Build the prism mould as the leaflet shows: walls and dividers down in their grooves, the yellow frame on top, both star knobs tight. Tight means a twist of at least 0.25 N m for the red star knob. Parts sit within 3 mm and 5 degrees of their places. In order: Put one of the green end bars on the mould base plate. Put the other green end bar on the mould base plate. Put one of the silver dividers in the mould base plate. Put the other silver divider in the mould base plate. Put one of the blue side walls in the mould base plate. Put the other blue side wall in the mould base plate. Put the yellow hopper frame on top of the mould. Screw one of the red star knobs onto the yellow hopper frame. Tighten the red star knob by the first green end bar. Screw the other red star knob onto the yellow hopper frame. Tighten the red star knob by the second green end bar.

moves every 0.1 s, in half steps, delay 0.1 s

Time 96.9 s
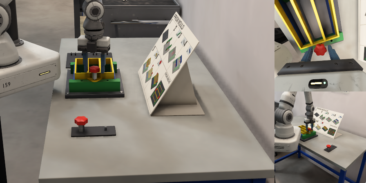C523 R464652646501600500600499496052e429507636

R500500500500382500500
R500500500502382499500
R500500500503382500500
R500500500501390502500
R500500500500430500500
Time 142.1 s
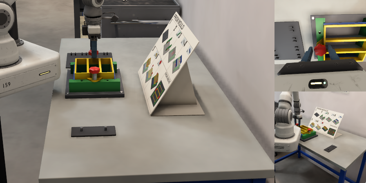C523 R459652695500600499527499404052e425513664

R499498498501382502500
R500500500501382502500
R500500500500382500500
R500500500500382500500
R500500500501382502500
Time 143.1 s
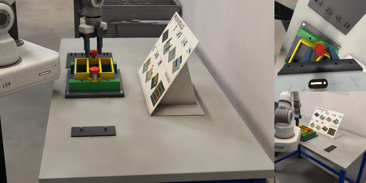C523 R459652695500600500563499577052e424513663

R502498499501382502500
R500498500500390500500
R500500500500432500500
R500500500500474500500
hold
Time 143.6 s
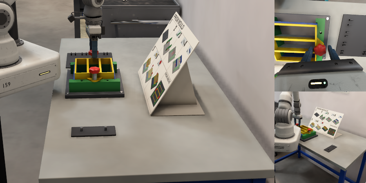C523 R459652695500600500474500597052e425513663

hold
R500500500500502500460
R500500500500500500460
R500500500500500500460
R500500500500500500460
R500500500500500500460
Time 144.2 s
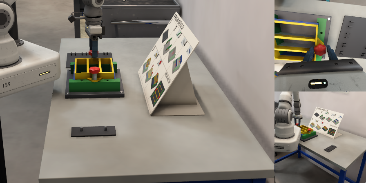C523 R459652695499600500472500596040e425513663

hold
R498500501500508500500
R500500500500548500500
R500500500502592499500
R500500500499614498500
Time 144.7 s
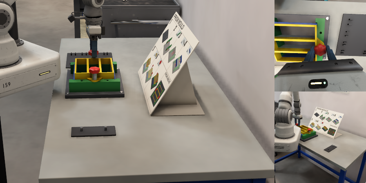C523 R459652695499600500486500599039e425513663

R500500500499618498500
R500500500499618498500
R500500500499618498500
R500500500499618498500
R500500500499618498500
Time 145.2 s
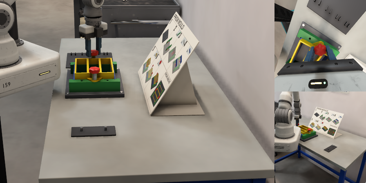C523 R459652695500600501581499559039e425513663

R500500500496618498500
R500500500496618498500
R500500500499618498500
R500500500499620498500
R500500500499620498500
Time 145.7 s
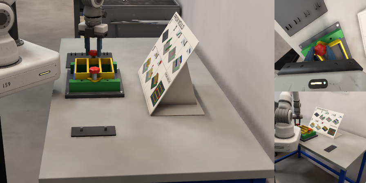C523 R459652695500600500590500456039e425513663

R500500500499618498500
R500500500498618497500
R500500500496618498500
R500500500497618500500
R500500500497618500500
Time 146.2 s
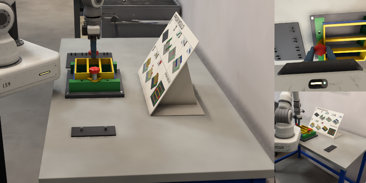C523 R459653695500600500502500400039e425513663

R500500500497618500500
R500500500497618500500
R500500500496618501500
R500500500496618501500
R500500500498618501500
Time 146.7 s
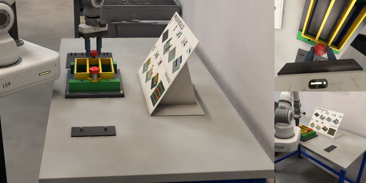C523 R459653695500600500412500452039e425513663

R500500500498610501500
R500500500498570501500
R500500500498528501500
hold
hold
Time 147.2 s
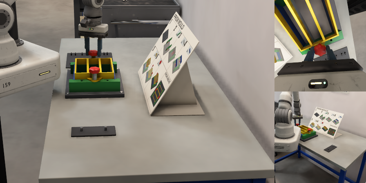C523 R459653695500600500403500524039e425513663

R500500500498498501513
hold
hold
hold
R499500498500492500500
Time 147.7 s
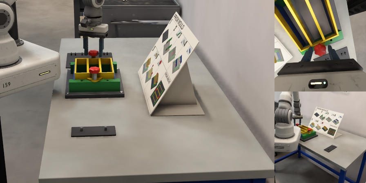C523 R459653695499600500403499524052e425513664

R500500500501452502500
R500500500501410502500
R500500500500388500500
R500498500500382500500
R500498500501382502500
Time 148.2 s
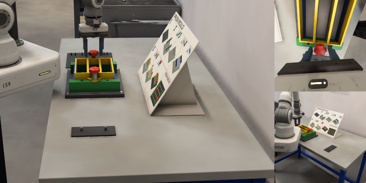C523 R459653695500600499409499459052e425513664

R502500499501382502500
R502500499501382502500
R500500500500382500500
R500500500500382500500
R499500498501382502500
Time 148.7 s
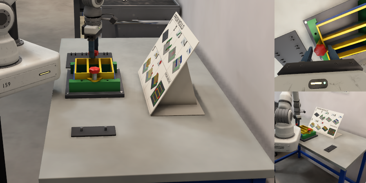C523 R459653695501600499494499400052e425513664

R499500498500382503500
R500500500500382500500
R500500503500382500500
R500498500500382500500
R500498500501382502500
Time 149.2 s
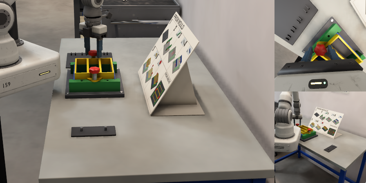C523 R459653695501600500586499449052e424513664

R500500500501382502500
R500500500500382500500
R500500500500382500500
R500500500500382500500
R500500500501382502500
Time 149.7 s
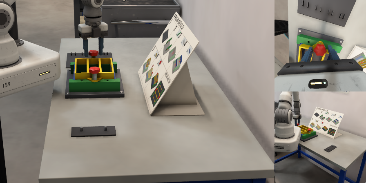C523 R459653695501600501585499553052e425513663

R500500500501382502500
R500500500500382500500
R499500498500382500500
R499498498501390502500
R500498500501430502500
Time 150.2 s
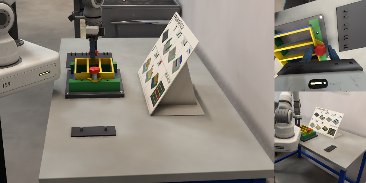C523 R459653695500600501493499600052e425513663

R500500500500474500500
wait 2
R500500500500500500460
R500500500500500500460
R500500500500500500460
hold
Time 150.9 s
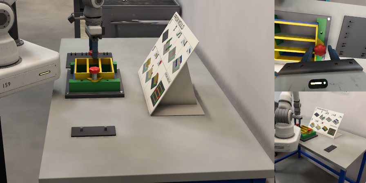C523 R459653695499600501472499596052e425513663

R500498500500500500460
R500498500500500500490
R500498500500508500490
R500500500500548500490
R500500500500592500500
